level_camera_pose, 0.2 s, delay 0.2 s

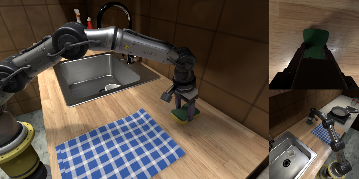R 191 391 421, 23 96 13, 52 -1 -85, 48. Camera 1320, 0 56 83, 100 0 0
R548598355523596513552499415048

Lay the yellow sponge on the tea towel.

R545598361522597513552500415046
